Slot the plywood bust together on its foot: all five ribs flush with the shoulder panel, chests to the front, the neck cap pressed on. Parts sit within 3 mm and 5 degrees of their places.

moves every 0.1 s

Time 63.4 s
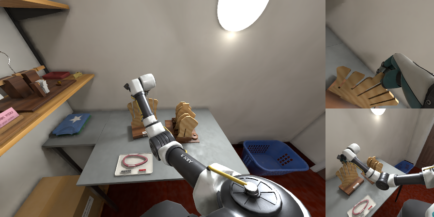C537 R466598413492598517467481592000t514555617i521543619m505542616r488564622l472566610e502597319 E467536

Rt521439506i501521507
hold
hold
hold
hold
hold
hold
hold
hold
hold
hold
Rt521440506
hold
hold
hold
hold
hold
hold
hold
hold
hold
hold
Rm499521509
hold
hold
hold
hold
hold
hold
hold
Rt521441506
hold
hold
hold
hold
hold
hold
hold
hold
hold
hold
hold
hold
hold
hold
hold
hold
hold
hold
hold
hold
hold
hold
Rt521442506
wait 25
Rt520443506
hold
Rt520438505i502525507m499526510r500505500l500505500
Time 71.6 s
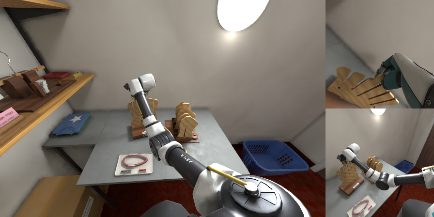C537 R466598413492598517467481593000t514554616i520542618m505543615r488565622l472567610e502597319 E467536

R500504499t521439505
R500504500t517438505i501523507r500505500
R499504500t516434504i502526508m499530510r500507500l500506500
R499503500t514439506i501527508m499522509r500502500l500501500
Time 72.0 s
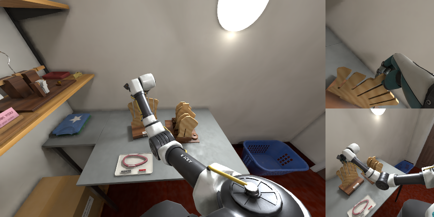C537 R466598413493598517467481593000t515554616i521543617m505544615r488571622l472573610e502597319 E467536

Rt521431503i501535509m499535510r500509500l500509500
R499503499t518432503i501534509m499534510
Rt519432503
Rt518434503m499532510
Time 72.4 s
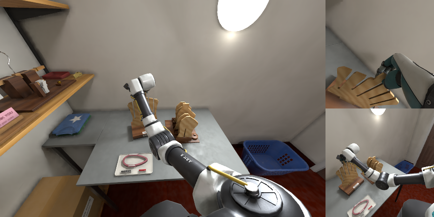C537 R466598413493598517467481593000t515555617i521544617m505548615r488580622l472582610e502596319 E467536

Rt516431503i502533509m499529509
Rt516436504i501533509m499531511
Rt514436504
Rt513436504m499530511
Ri502533509
Rt512436504i501534509
Rt509436504i501533509
Rt510436504
Rt507437504
Rt507434503i502532509
Rt505436505i501533510
Rt502438505i502532510
Rt500438504i501532509
Rt498437504i502532509
Rt497437504i501532509
Rt497436504i501533510
Rt497437505
Rt497436504i502533510
Rt498437505
Rt497436504
Rt497437505
Rt497436504
Rt497437505
Rt497436504
Rt497437505
Rt497436504
Rt497437505
Rt497436504
Rt497437505
Rt497436504
Rt497437505
Rt497436504
Rt497437505
Rt495446507i501521510m499517512r500488500l500488500
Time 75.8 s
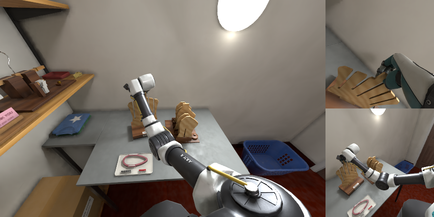C537 R466598413493598517468481593000t514555616i521544615m505548613r488580622l472582610e502597319 E467536

Rt497439505i502531510m499526511r500498500l500498500
Rt502432504i501536510m499531511r500510500l500510499
Rt501432503i502537510m499533511r500514500l500514499
Rt498433503i501537510m498533511
